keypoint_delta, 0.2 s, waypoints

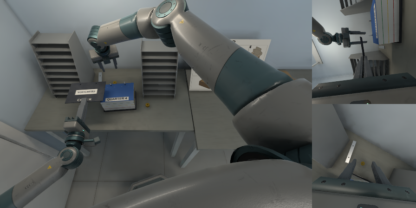R -270 573 642, -14 93 35, 93 -1 37, 61. L -336 554 389, -8 0 100, 0 100 0, 2. Base. Camera 715, 0 83 56, 100 0 0

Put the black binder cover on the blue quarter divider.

R500500500 L550521507496496499496505499 B500500500
